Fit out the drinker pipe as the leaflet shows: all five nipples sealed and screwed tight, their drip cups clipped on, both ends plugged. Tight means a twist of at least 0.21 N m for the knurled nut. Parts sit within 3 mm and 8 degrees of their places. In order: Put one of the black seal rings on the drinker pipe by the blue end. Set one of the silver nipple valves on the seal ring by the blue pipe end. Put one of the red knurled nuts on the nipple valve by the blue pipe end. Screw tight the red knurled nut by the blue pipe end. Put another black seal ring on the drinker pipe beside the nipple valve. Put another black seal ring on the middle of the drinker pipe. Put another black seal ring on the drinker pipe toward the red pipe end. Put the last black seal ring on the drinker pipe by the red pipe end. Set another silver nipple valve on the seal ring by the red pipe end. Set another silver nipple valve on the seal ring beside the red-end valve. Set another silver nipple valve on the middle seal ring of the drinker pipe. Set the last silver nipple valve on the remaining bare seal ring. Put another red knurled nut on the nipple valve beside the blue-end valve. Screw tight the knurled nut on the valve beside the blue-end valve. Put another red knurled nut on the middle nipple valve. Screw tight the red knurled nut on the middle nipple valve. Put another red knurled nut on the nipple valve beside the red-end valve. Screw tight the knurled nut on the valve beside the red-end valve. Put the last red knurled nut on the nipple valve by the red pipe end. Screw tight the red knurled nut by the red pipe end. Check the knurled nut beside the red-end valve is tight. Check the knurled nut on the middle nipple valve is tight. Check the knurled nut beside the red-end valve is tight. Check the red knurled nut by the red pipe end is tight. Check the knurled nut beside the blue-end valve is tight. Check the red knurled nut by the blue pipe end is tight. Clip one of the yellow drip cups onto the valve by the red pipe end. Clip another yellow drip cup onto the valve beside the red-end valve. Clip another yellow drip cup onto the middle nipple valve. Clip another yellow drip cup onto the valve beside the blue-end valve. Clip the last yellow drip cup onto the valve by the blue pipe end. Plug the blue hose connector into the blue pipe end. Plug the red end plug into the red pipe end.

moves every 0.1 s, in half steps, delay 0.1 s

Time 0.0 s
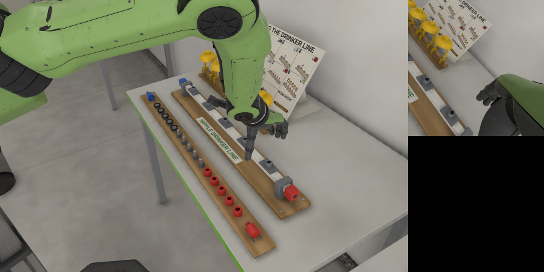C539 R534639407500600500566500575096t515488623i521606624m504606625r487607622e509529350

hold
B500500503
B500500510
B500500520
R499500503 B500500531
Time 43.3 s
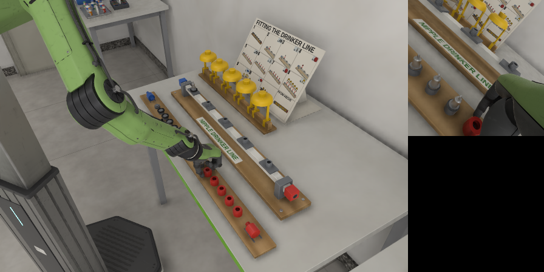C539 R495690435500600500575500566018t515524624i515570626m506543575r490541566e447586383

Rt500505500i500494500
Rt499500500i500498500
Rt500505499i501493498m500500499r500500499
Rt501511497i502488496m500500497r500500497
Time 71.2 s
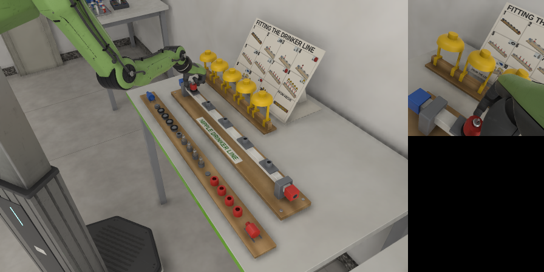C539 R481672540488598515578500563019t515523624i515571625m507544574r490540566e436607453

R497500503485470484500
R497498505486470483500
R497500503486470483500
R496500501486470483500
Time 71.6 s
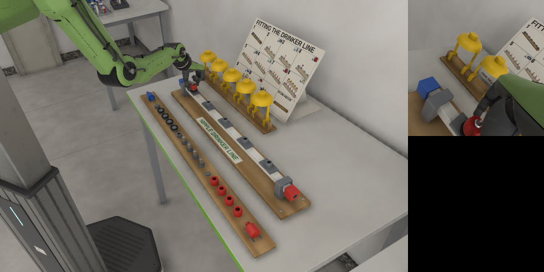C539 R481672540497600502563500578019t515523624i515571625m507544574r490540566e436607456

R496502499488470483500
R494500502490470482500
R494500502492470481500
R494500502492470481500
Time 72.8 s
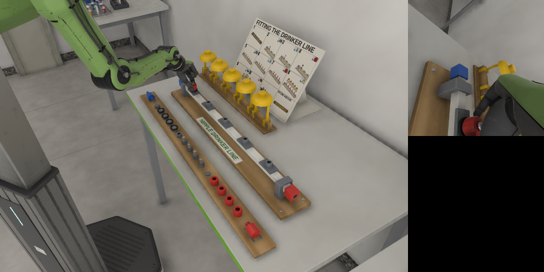C539 R481672540541591498504501600019t515523624i515571625m507544574r490540566e432608453

R496502499502480480500
R498500501500488487500
hold
R500500500500500500500
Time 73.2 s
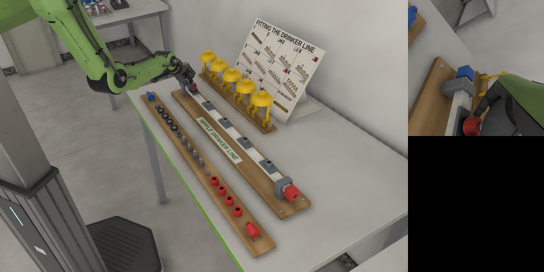C539 R481672540553585505490500599019t515523624i515571625m507544574r490540566e430609451

hold
Rt500503501i500496500
Ri500495500
Rt500504500i500495500
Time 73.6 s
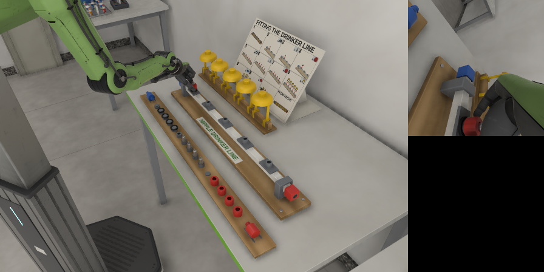C539 R481672540553585505490500599019t515523624i515570625m507544574r490540566e430609451

Rt499506500i500495500
Ri500499500
Rt500503499i501495499
Rt501508497i502490497m500500498r500501498
Rt501513496i502485496m500500497r500500497
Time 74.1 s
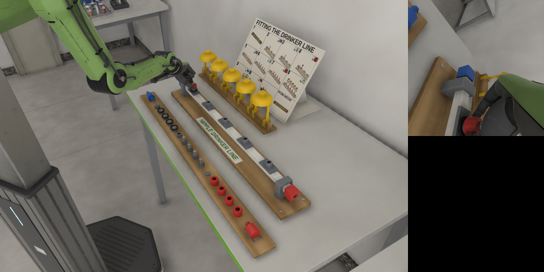C539 R481672540553585505490500600013t515527625i515567626m507544574r490540566e430609451

Rt501514496i502485495m500500497r500500497
R500500500500506506500m500500497r500500497
R501498502500514513500m500500497r500500497
R503498501500520519500i502486496m500500497r500500497
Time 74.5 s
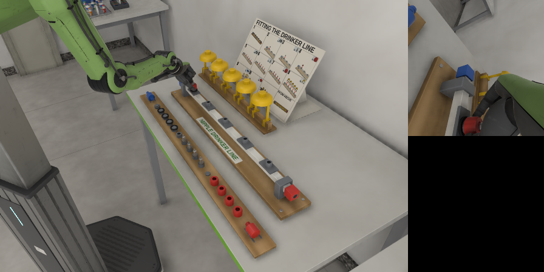C539 R481672540551586504493500600012t515528624i515565625m507544570r490540562e430609451

R503498501498522521500m500500497r500500497
R503498501500524521500
R503498501500524521500m500500497r500501497
R504498501502526520500
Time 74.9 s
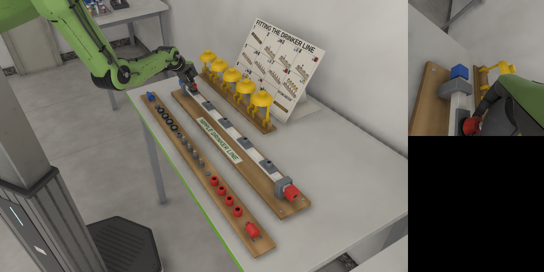C539 R481672540538593497508500600011t514528624i515565625m507544567r490540559e432608454

R504498501504526520500t504514496m500500497
R504498501504526520500r500501499
R503498501504526520500
R502498499505526517500
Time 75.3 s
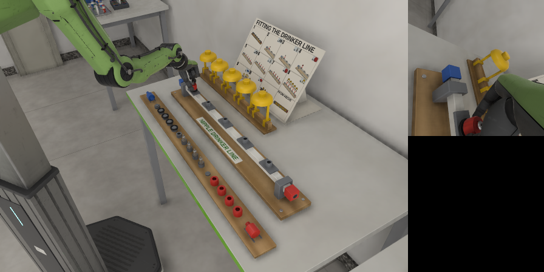C539 R481672540523597493527501596011t514528624i515565625m507544564r490542556e434607456

R502498499507526517500
R504498499507528517500m500501499r500501500
R502498499507528517500
R502498499509526516500
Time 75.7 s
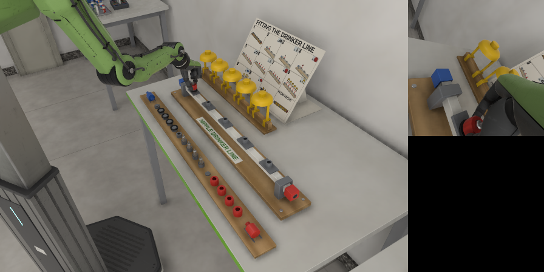C539 R481672540510599495545500589012t515528624i515565625m507545563r490543556e435607457

R502500499509526516500
R501500497511526515500
R501500497511526515500
R503500497510526514500
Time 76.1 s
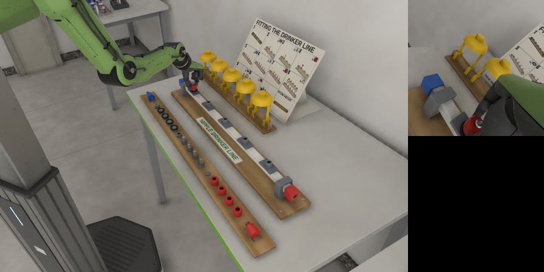C539 R481672540499600501561500580012t514529624i515565625m507545563r490543556e436606456

R503500497512526513500
R501500497515526514500
R501500497515526514500
R501500497515526514500
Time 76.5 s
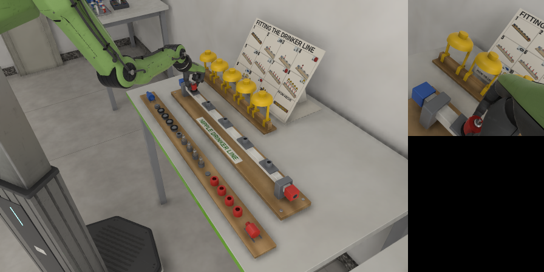C539 R481672540490599511574500567011t514529624i515565625m507545563r490543556e436607454

R501500497516524512500
R501500496518524511500t505514496
R501500496519524513500
R501500496521522512500
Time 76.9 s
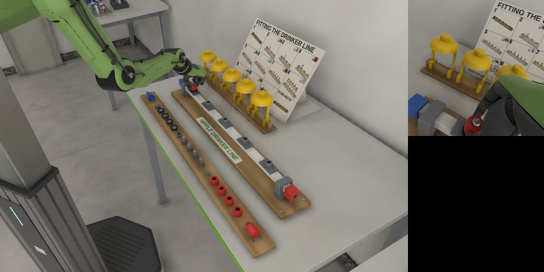C539 R481672540484595525585500553011t515529624i515565625m507545563r490543556e436608451

R501500496520520511500
R499500496519516509500
R499500498515514508500
R499500498510508505500
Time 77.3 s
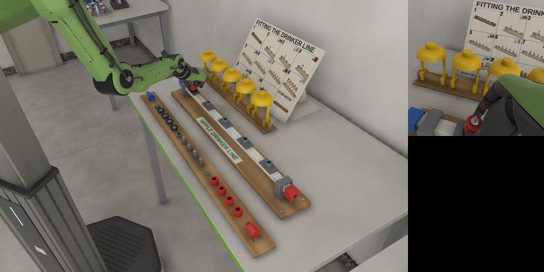C539 R481672540482590540591500541011t516529624i515565625m507545563r490543556e435609447

R500498500t503513497
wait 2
Rt501507498i501493498
Rt500500499i500501500
Rt500499500i500502500
Rt500498500i500503500
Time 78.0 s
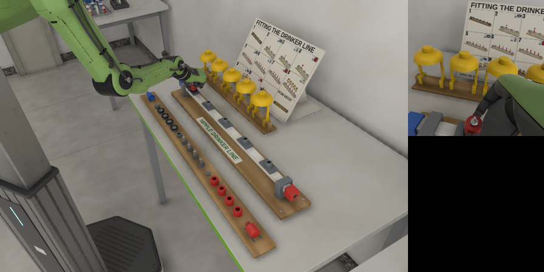C539 R481672540482588543592500539014t516527624i515566625m507545563r490543556e435609446

Rt500497500i500503500
hold
Ri500502500m500499503r500499502
Rt500499500m500499506r500499505
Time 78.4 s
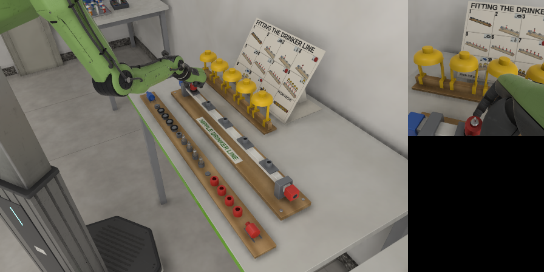C539 R481672540482588543592500539018t515524624i515569625m507545563r490543556e435609446

R498500501495496497500i500501500r500499505
R499500503486488494500t500499500m499500506r500499505
R499498504480482489500m499500505r500499505
R499498504477478488500m500499504r500499504
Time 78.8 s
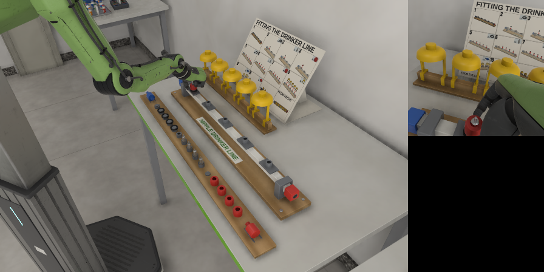C539 R481672540482591537590500544019t515524624i515571625m506544570r490541563e435609447

R497500505477474486500m500500502
R497498505477474486500m500500502
R497498505479472486500
R497498505481472485500
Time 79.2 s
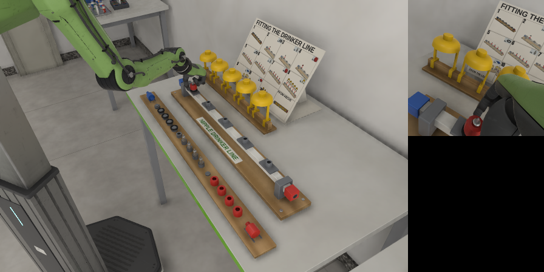C539 R481672540486597519581500559019t515523624i515571625m506543574r490541566e436608451

R497498505483472484500
R497500503483472486500
R497500503485470484500
R497500503486470483500
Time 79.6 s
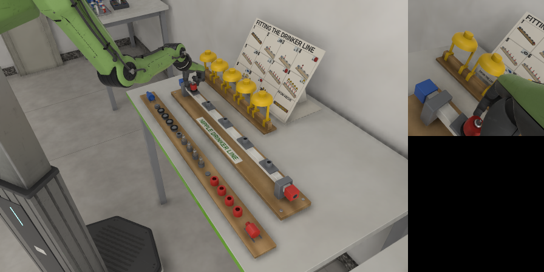C539 R481672540494600505567501574019t515523624i515571625m506543574r490541566e436607455

R496500501488470483500
R496500501488470483500
R496500501490470482500
R494500502490470482500
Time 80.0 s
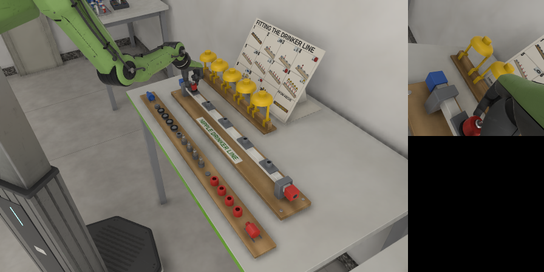C539 R481672540507600496549500587019t515523624i515571625m506543574r490541566e436607456

R494502502492470481500
R496502501492470481500
R496502499494470479500
R496500499494470479500
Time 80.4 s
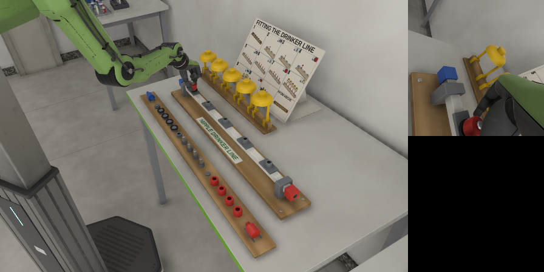C539 R481672540521598493530500596019t515523624i515571625m506543574r490541566e435607456

R496500499495470478500
R496500499497472478500
R496502499497472478500
R495502497499472475500
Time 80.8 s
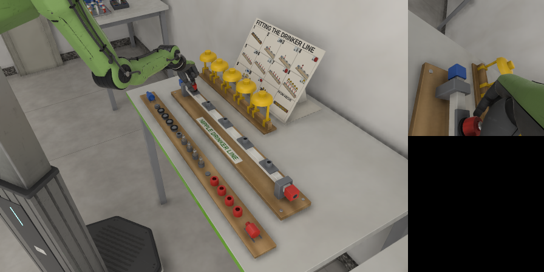C539 R481672540537593496509500600019t515523624i515571625m506543574r490541566e433608455

R496502499501474477500
R495502497502478479500
R497500499502484485500
hold
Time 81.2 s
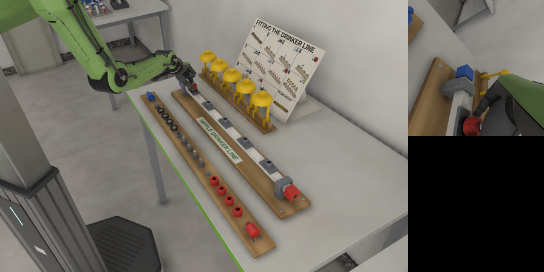C539 R481672540552585504492500600019t515523624i515571625m506543574r490541566e430609452

R500500500499498498500
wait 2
Rt500504500i500495500
hold
Ri500495500
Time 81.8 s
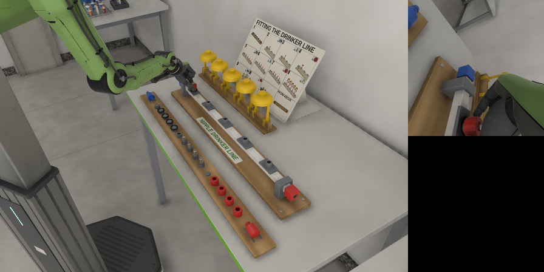C539 R481672540553584505490501599018t515524624i515570625m506543574r490541566e430609451

Rt500503501i500495500
R500500500501504504500t500501500i500496499
R503500501499510511500t500507498i501492497m500500498r500500498
R503500501499516517500t501513496i502487496m500500497r500500497
